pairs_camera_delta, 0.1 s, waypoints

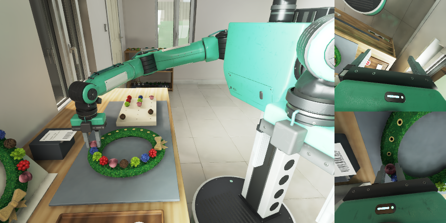R -282 124 724, 0 90 43, 100 -4 9, 28. L 192 115 303, 0 90 43, 35 40 -84, 110. Base. Camera 485, 1 -90 -43

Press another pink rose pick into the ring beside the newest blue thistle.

R: position x=+0 y=+5 z=+2 rotation rx=-0.1 ry=+0.4 rz=+0.3 grip=-28 | L: position x=+0 y=-1 z=+1 rotation rx=-0.1 ry=+0.0 rz=+0.0 | base forward=+0 left=+0 turn_left=+0.0
